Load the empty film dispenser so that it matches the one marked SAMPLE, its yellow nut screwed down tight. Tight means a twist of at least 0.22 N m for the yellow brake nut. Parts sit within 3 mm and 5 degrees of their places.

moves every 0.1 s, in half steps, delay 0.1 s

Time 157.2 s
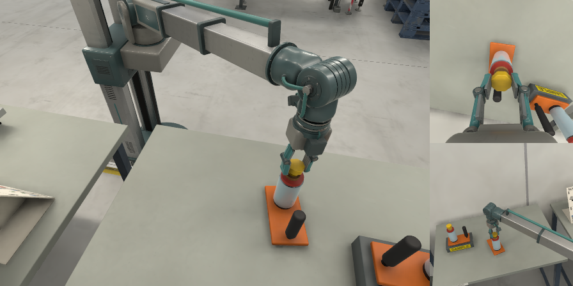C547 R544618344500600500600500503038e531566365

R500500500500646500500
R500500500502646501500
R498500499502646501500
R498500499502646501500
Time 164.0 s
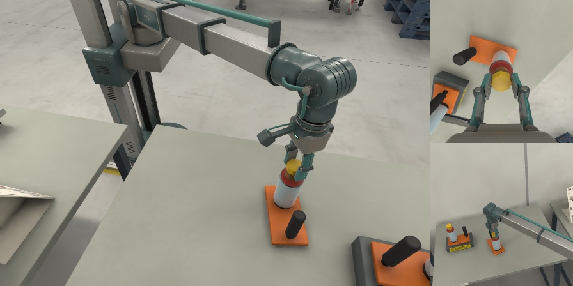C547 R544618344500600500481500598038e531566365

R500500500500640500500
R500500500500640500500
R500500500500638500500
R500500500500638500500
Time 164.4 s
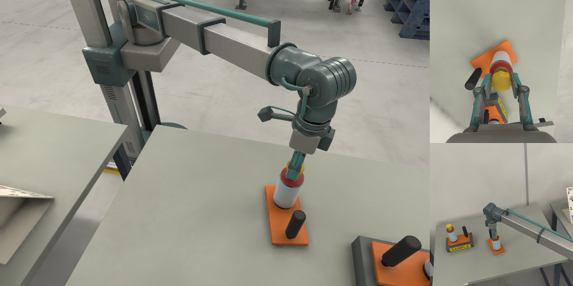C547 R544618344500600500556500583038e531566365

R500500500500638500500
R500500500500640500500
R500500500500640500500
R500500500500638500500
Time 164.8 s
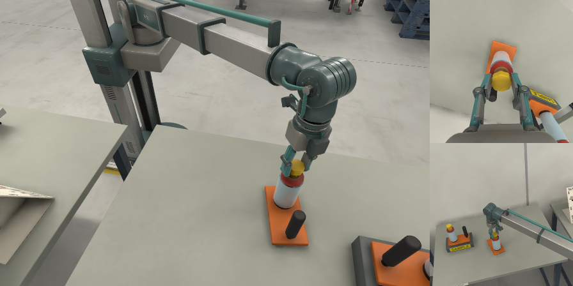C547 R544619344500600500598500519038e531566366

R500500500500638500500
R500500500500638500500
R500500500500640500500
R498500499500638500500
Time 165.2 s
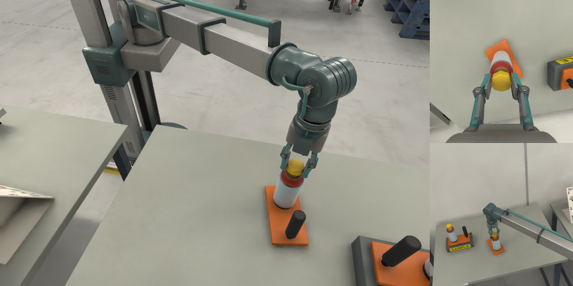C547 R544619344500600500583500444038e531566366

R498500499500638500500
R498500499500630500500
R500500500500622500500
R500500500500606500500
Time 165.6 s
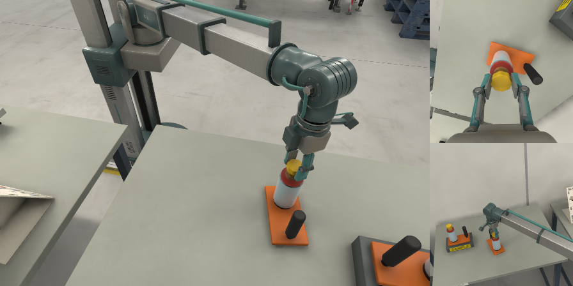C547 R544619344500600500521500402038e531566365

R500500500500590500500
R500500500500572500500
R500500500500556500500
R500500500500536500500
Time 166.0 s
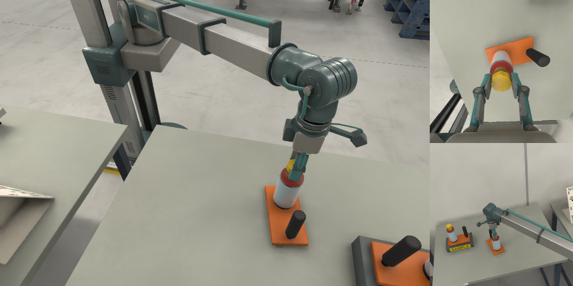C547 R544619344500600500472500404038e531566365

hold
hold
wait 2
R500500500500502500517
hold
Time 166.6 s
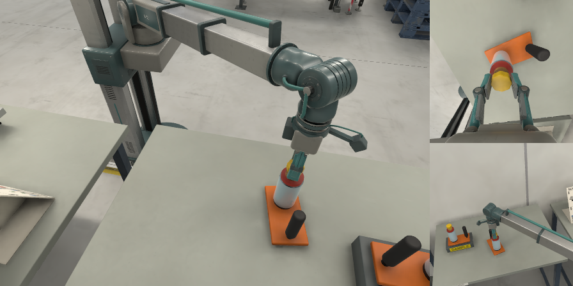C547 R544619344500600500462500408038e531566365

hold
hold
hold
hold
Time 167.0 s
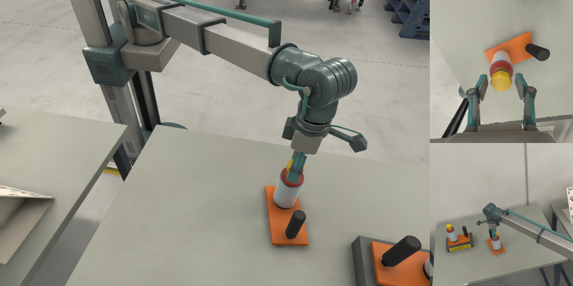C547 R544619344500600500461500408055e531566365

R500490500
R500472500
R497446503
R492420509
R486406520500500500508
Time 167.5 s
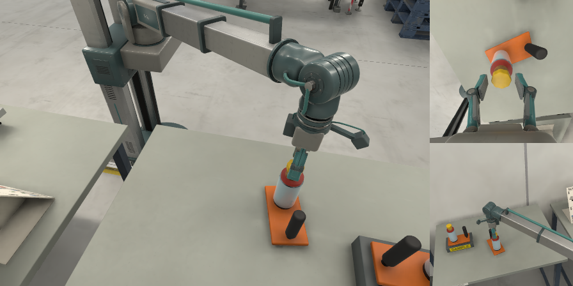C547 R544615344500600500461500408055e531563365

R480404530
R476412540500500500515
R473426545
R475442542
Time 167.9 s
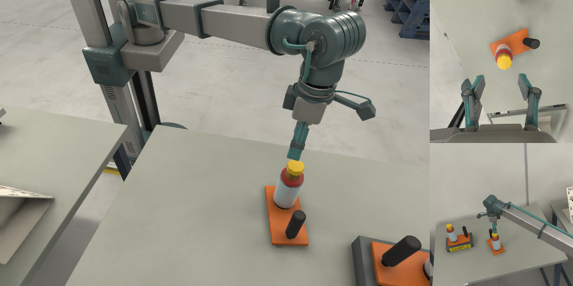C547 R541600348500600500461500408070e528549369

R480460533
R488476521
R494490510
R497496503
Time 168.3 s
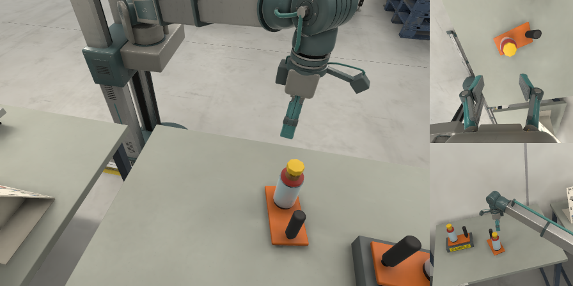C547 R537592355500600500461500408070e525542375

hold
hold
hold
hold
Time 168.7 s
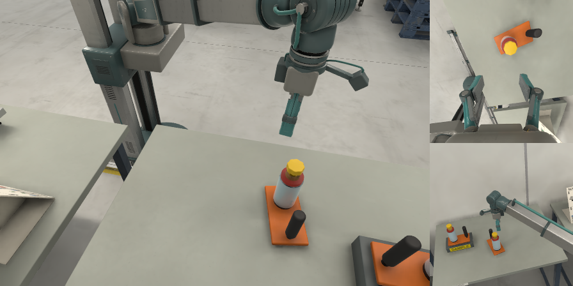C547 R537591355500600500461500408070e525542375

hold
hold
hold
hold
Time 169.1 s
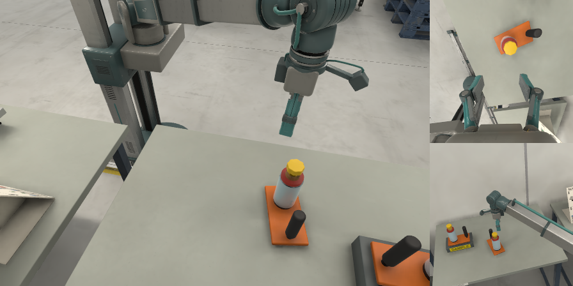C547 R537591355500600500461500408070e525542375

done
